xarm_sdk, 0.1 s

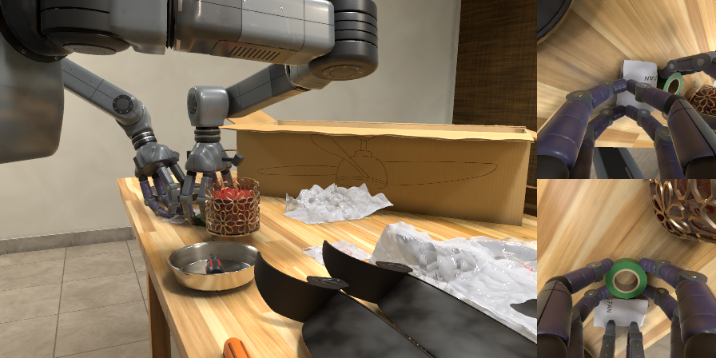R 505 -141 18, -1 -1 -100, -100 7 1, 35, tips 23 -27 175, 22 27 175, -22 31 175, -22 -32 175. L 524 -30 19, -9 -50 -86, -15 -85 51, 0, tips 22 6 176, 22 -7 176, -22 -8 175, -22 5 175. Camera -379 -660 296, 91 38 -18, 39 -92 0
right.set_servo_cartesian([505.3, -140.6, 17.8, 179.5, -0.8, -94.0])
right.set_gripper_position(197)
right.move_thumb(22.8, -27.2, 175.4)
right.move_index(22.1, 27.0, 175.4)
right.move_middle(-22.1, 31.2, 175.5)
right.move_ring(-22.1, -31.9, 175.2)
left.set_servo_cartesian([523.9, -29.5, 18.7, 149.3, -0.2, -10.0])
left.set_gripper_position(0)
left.move_thumb(22.1, 6.5, 175.8)
left.move_index(22.1, -6.6, 176.0)
left.move_middle(-22.1, -8.3, 174.7)
left.move_ring(-22.1, 4.9, 175.2)

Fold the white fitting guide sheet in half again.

right.set_servo_cartesian([501.3, -135.9, 17.6, 179.4, -0.9, -94.0])
right.set_gripper_position(110)
right.move_thumb(22.3, -13.8, 170.9)
right.move_index(22.1, 6.8, 168.9)
right.move_middle(-22.1, 9.3, 169.3)
right.move_ring(-22.1, -10.0, 169.0)
left.set_servo_cartesian([524.0, -29.6, 15.7, 149.3, -0.1, -10.0])
left.set_gripper_position(1)
left.move_thumb(22.1, -8.4, 168.8)
left.move_index(22.1, 15.8, 164.7)
left.move_middle(-22.1, 10.2, 165.3)
left.move_ring(-22.1, -16.1, 164.2)
